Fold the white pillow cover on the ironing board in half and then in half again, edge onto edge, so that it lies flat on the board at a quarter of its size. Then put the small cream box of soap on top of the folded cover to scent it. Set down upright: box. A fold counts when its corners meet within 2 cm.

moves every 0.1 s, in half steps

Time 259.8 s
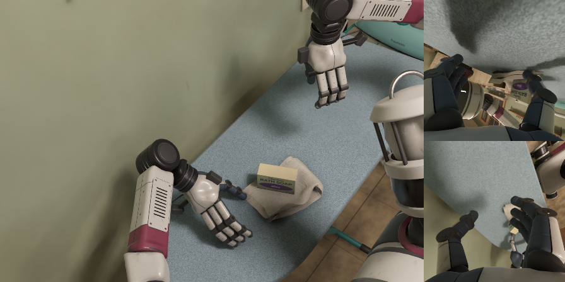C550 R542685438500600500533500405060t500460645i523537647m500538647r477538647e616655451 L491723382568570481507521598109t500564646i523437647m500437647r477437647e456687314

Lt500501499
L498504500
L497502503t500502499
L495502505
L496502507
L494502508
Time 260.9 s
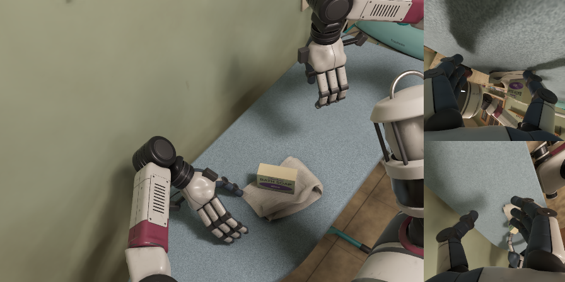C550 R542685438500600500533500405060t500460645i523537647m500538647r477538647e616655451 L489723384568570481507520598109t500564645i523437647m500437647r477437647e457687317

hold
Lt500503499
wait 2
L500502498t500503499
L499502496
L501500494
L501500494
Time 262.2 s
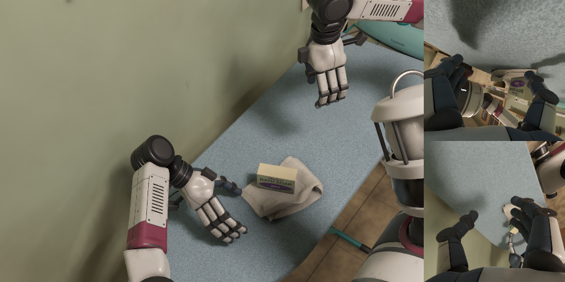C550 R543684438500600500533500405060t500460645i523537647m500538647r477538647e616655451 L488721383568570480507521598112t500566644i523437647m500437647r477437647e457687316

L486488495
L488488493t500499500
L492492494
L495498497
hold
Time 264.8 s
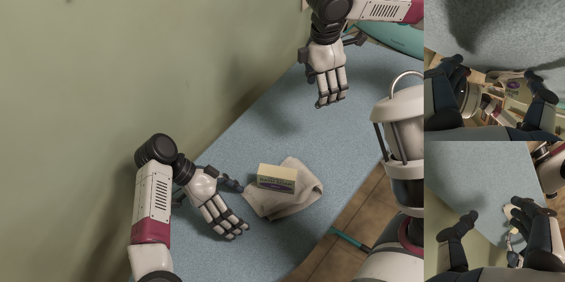C550 R542685438500600500533500405060t500460645i523537647m500538647r477538647e615656451 L490723386568571481506520598111t500566644i523437647m500437647r477437647e458688318

L503502493t500497501
L503502493
hold
Lt500496501
hold
Lt500496501
Lt500496501
Lt500496501
hold
L500498498
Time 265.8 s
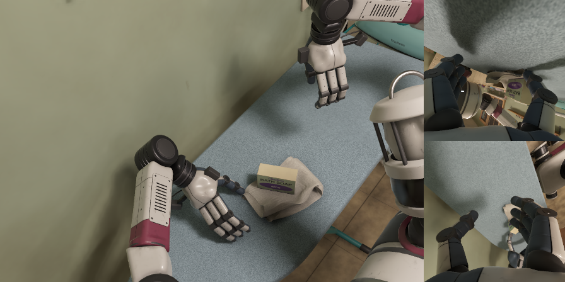C550 R542685438500600500533500405060t500460645i523537647m500538647r477538647e615656451 L490723385568571481507520598110t500565645i523437647m500437647r477437647e457688317

L500496498
L498492500
L496488501t500501500
L492484500t500502499
L485480495
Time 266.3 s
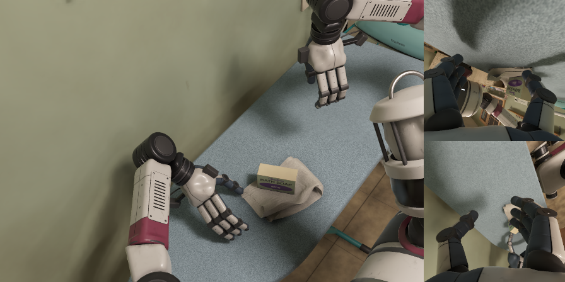C550 R542685438500600500533500405060t500460645i523537647m500538647r477538647e615656451 L489721385568570480507521598108t500563645i523437647m500437647r477437647e457686317

L478480487
L475482479t500501500
L481488482
L487492487
hold
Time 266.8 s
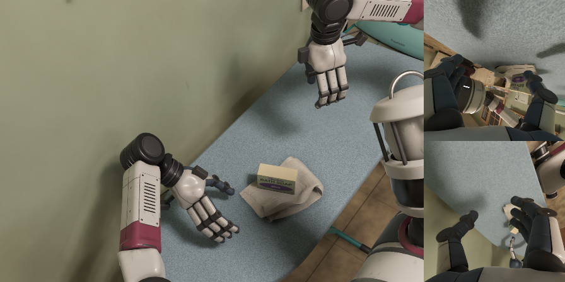C550 R542685438500600500533500405060t500460645i523537647m500538647r477538647e615656451 L484717381568570481507521598110t500565645i523437647m500437647r477437647e456684314

hold
hold
L513496493e498506492
L525490484
L535486475
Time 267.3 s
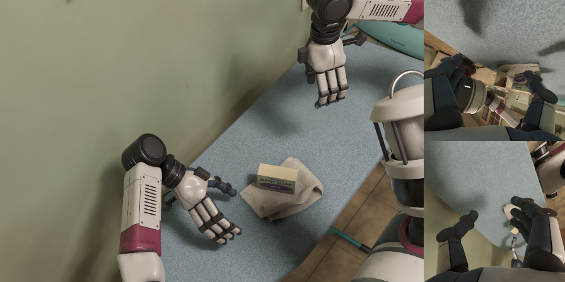C550 R542685438500600500533500405060t500460645i523537647m500538647r477538647e616655451 L486716379568571480507521598110t500565645i523437647m500437647r477437647e455684312

L543484471
L547490472
L549496472
L542502476
L533506482
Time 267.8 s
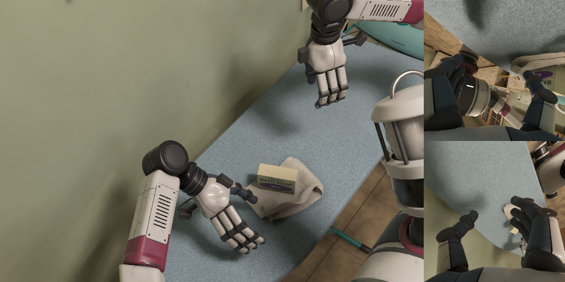C550 R542685438500600500533500405060t500460645i523537647m500538647r477538647e616655451 L498714372568571481507521598110t500565645i523437647m500437647r477437647e453683305

L525510484
L520514481
L518516479e494516483
L515516478
L513514478
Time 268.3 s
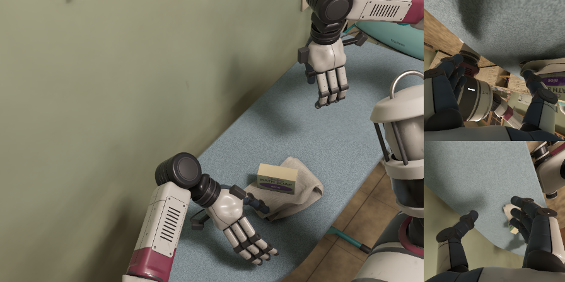C550 R542685438500600500533500405060t500460645i523537647m500538647r477538647e615656451 L503717367568570480507521598110t500565645i523437647m500437647r477437647e452686300

L514512480
L512510483
L510508483
L509506486
L507502488
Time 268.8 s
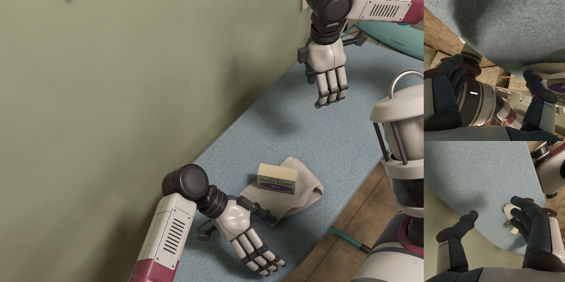C550 R542685438500600500533500405060t500460645i523537647m500538647r477538647e615656451 L507720362568570480507521598110t500565645i523437647m500437647r477437647e451687296

L504500493
hold
hold
hold
L498492499
L495480495
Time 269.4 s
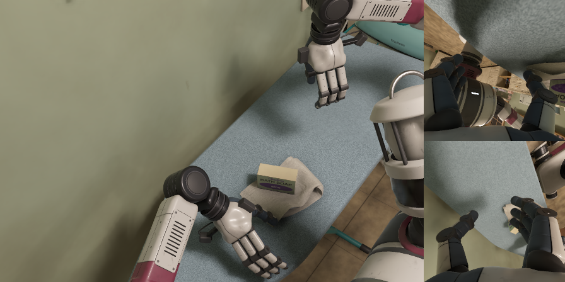C550 R542685438500600500533500405060t500460645i523537647m500538647r477538647e615656451 L507720361568570480507521598110t500565645i523437647m500437647r477437647e451687295

L486468491
L474462488
L457462485
L442464483
L432468483
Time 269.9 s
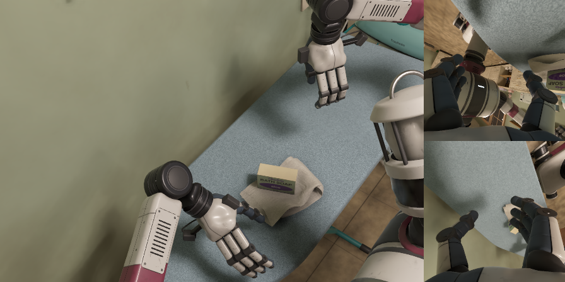C550 R542685438500600500533500405060t500460645i523537647m500538647r477538647e615656451 L498710358568570481507521598110t500565645i523437647m500437647r477437647e450683291

L427472487
L424480493
L424486500
L431490502e501502514
L443492503e502500516
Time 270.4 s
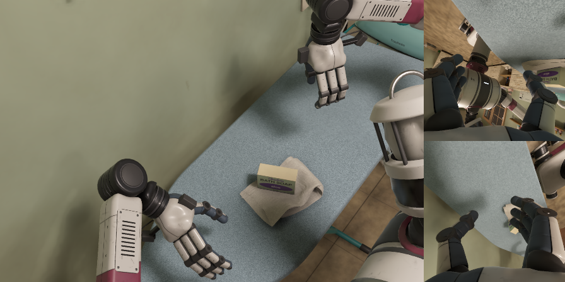C550 R542685438500600500533500405060t500460645i523537647m500538647r477538647e615656451 L479705356569570481506521598110t500565645i523437647m500437647r477437647e450681290

L458496504e503490514
L470498503e503484512
L484498502e501488506
L494500501
hold
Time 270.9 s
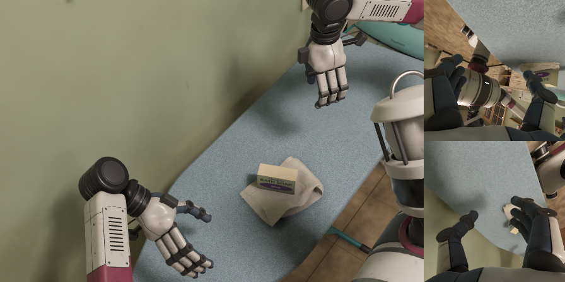C550 R542685438500600500533500405060t500460645i523537647m500538647r477538647e615656451 L472704357568570480507521598110t500565645i523437647m500437647r477437647e451679292

hold
hold
hold
R502508483494498501500
R506514464486494503500
